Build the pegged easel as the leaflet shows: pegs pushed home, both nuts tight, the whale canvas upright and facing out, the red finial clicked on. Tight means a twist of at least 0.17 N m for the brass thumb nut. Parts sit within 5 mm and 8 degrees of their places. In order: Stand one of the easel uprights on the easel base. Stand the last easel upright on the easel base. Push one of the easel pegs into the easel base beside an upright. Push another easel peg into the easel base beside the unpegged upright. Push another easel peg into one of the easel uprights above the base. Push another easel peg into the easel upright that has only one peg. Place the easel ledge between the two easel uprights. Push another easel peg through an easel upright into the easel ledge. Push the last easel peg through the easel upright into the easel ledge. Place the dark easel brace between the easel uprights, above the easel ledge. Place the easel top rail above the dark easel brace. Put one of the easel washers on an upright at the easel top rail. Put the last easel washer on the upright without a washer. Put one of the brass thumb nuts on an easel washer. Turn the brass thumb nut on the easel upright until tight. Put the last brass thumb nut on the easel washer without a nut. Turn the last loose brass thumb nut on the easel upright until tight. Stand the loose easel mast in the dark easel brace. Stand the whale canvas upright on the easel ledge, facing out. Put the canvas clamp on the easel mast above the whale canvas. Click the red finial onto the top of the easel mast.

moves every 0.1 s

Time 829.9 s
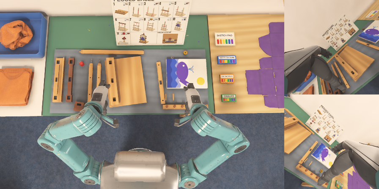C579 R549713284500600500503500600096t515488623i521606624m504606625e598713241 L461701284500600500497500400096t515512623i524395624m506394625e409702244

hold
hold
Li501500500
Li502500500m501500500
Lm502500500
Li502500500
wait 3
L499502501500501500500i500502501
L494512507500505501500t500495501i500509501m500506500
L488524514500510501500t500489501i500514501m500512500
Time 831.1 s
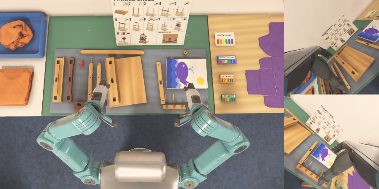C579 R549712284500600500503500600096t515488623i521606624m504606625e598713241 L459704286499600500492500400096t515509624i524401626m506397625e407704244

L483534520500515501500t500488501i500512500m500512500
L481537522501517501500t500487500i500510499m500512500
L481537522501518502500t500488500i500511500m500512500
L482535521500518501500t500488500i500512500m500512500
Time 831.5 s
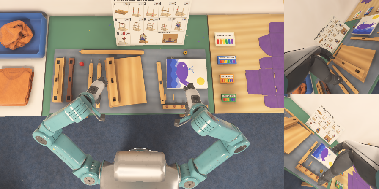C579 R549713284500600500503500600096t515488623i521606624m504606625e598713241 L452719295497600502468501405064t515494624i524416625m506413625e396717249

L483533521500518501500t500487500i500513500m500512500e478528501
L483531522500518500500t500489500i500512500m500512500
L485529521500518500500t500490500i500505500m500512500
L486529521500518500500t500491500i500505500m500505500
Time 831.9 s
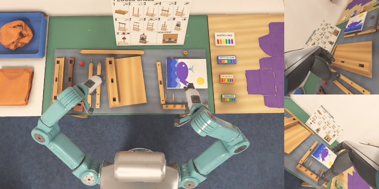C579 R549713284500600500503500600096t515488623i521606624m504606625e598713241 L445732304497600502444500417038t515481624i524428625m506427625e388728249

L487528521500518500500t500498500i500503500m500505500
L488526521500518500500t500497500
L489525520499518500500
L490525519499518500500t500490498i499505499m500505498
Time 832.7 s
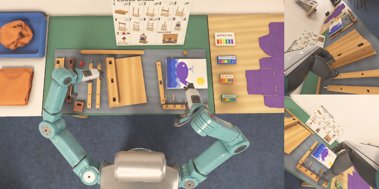C579 R549713284500600500503500600096t515488623i521606624m504606625e598713241 L437754319499600502410500456029t515475624i524431625m506431625e389743256

L494525514499518500500t500501500
L495525512499518500500e513504512
L496525511499518500500
L497525508500518500500
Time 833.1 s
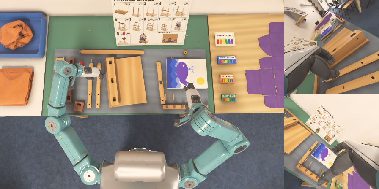C579 R549713284500600500503500600096t515488623i521606624m504606625e598713241 L435764324500600501402500481030t515476624i524430625m506430625e394745260

L498525506500518500500
L499523504499516500500
L500514502499510500500
hold
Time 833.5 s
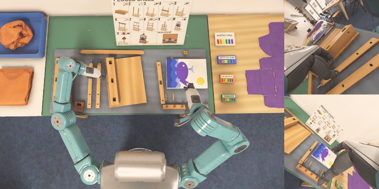C579 R549713284500600500503500600096t515488623i521606624m504606625e598713241 L435772325501600500400501500030t515476624i524430625m506430625e400748264

hold
hold
hold
L499510501
L499519501501499501500
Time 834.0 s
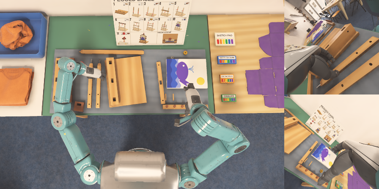C579 R549713284500600500503500600096t515488623i521606624m504606625e598713241 L435774326500600500400500500030t515476624i524430625m506430625e400749264

L499523501
L500519501
L500511500
hold
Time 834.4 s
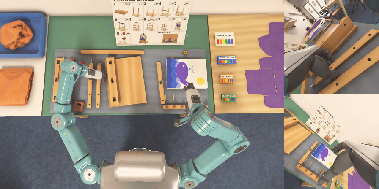C579 R549713284500600500503500600096t515488623i521606624m504606625e598713241 L434781326499600501400499499030t515476624i524430625m506430625e398754263

hold
Lt500497500i500502500m500502500
Lt500495500i500505500m500504500
Lt500495500m500504500
Lt500495500i500505500m500505500
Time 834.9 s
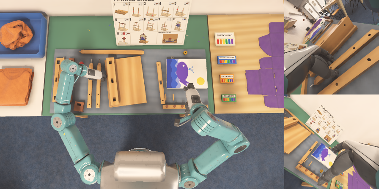C579 R549713284500600500503500600096t515488623i521606624m504606625e598713241 L434781326499600501400499499024t515472624i524433625m506433625e397754263

Lt500496500i500505500m500505500
Lt500499500i500501500
Lt500497499i500501499m500501499
Lt501490497i499504498m500502498
Lt501484495i499507498m500505497
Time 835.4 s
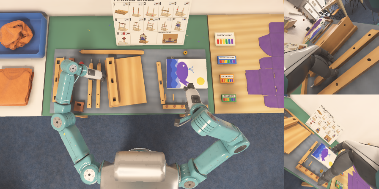C579 R549713284500600500503500600096t515488623i521606624m504606625e598713241 L434781326499600501400499499020t515471625i524436625m506436625e397754263

Lm500506497
Li499507498m500507498
Li499508498
hold
hold
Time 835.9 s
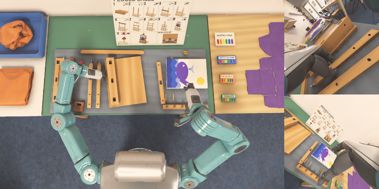C579 R549713284500600500503500600096t515488623i521606624m504606625e598713241 L434781326499600501400499499017t515469624i524437625m506436625e397754263

L500488500502501498500
L499476499505503496500
L497470496510504494500
L496470493513506493500e482495488
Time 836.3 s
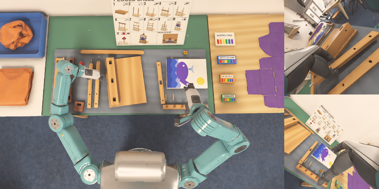C579 R549713284500600500503500600096t515488623i521606624m504606625e598713241 L434773325505600508400504503017t515469624i524437625m506436625e395752262

L496471491514507491500e481498487
L498471490514508490500e483499487
L501472489513508491500
L503473488513509491500
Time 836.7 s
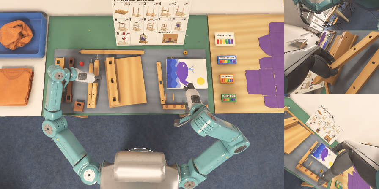C579 R549712284500600500503500600096t515488623i521606624m504606625e598713240 L434759321521594528403516517017t515469624i524437625m506436625e388751256

L505474488513509491500
L507474488513510491500
L508475488512510491500
L510476488512511491500
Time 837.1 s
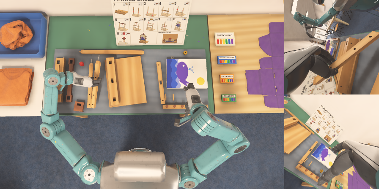C579 R549713284500600500503500600096t515488623i521606624m504606625e598713241 L438748317537583541409524534017t515469624i524437625m506436625e385752254

L511477488512511491500
L511478488512511491500
L512479489511512491500e500500500
L513480489511512492500
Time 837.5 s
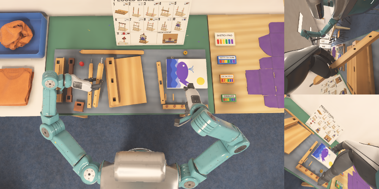C579 R549713284500600500503500600096t515488623i521606624m504606625e598713241 L443738312555570546420527553017t515469624i524437625m506436625e384753253

L514480489511512492500
L514481489511513492500
L515482489511513492500
L515483490511513493500
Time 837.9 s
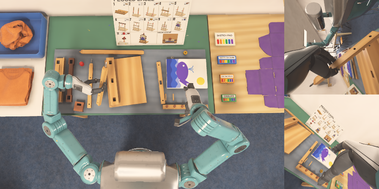C579 R549713284500600500503500600096t515488623i521606624m504606625e598713241 L450730308570555545434525571017t515469624i524437625m506436625e387754256

L516484489511513493500
L516485489510513493500
L516487489510514493500
L517489489510514493500t502486496
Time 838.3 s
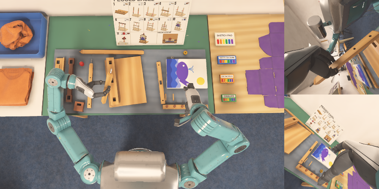C579 R549713284500600500503500600096t515488623i521606624m504606625e598713241 L457723303583541538452519586017t515469624i524437625m506436625e392754260

L518491489510514493500
L517493489510514494500
L517497489510514494500e513502508
L516503489510514494500
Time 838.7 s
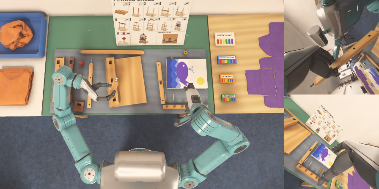C579 R549713284500600500503500600096t515488623i521606624m504606625e598713241 L465721297593528525472509595017t516469624i524437625m506437625e398755264

L512509491510514494500
L507512493509513495500
L504509496505508497500
L502503498502503499500
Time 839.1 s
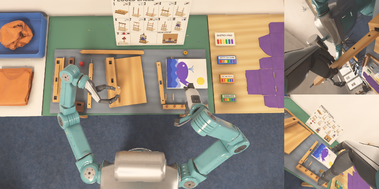C579 R549713284500600500503500600096t515488623i521606624m504606625e598713241 L468724294597521513486501599017t516469624i524437625m506437625e402759266

hold
hold
hold
L499502501500501501500
L499504501500502502500
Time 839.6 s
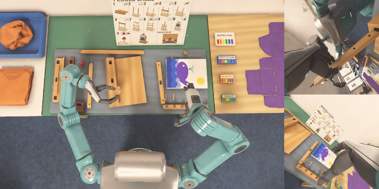C579 R549713284500600500503500600096t515488623i521606624m504606625e598713241 L468725294597521512487500599017t516469624i524437625m506437625e402759266

hold
L500502500
L499504500500501500500
L498507500
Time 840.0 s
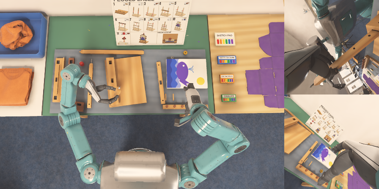C579 R549713284500600500503500600096t515488623i521606624m504606625e598713241 L467727295597522511489500599017t516469624i524437625m506437625e403759266

L499506500
hold
hold
hold
L498508500
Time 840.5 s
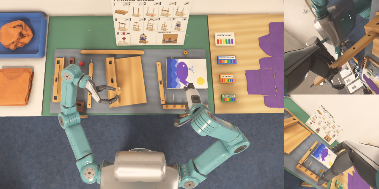C579 R549713284500600500503500600096t515488623i521606624m504606625e598713241 L467728294597522511489500599017t516469624i524437625m506437625e403760266

L496517500
L495521500e490512494
L496519500500500501500
L497512499
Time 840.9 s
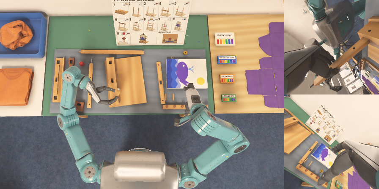C579 R549713284500600500503500600096t515488623i521606624m504606625e598713241 L466735294597523511489500599017t516469624i524437625m506437625e399765264

hold
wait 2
L500502501t501493498i500504499m500503499
Lt501500500i500501500m500501500
Lt500501500i500499500m500499500
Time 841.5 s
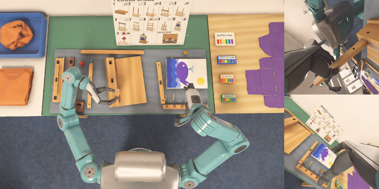C579 R549713284500600500503500600096t515488623i521606624m504606625e598713241 L465736294597523511489500599018t515470624i524437625m506436625e399765264

Lt500501500i500498500m500498500
Lt500501500i500497500m500497500
Lt501502500i500497500m500497500
Lt501504500i500496500m500496500
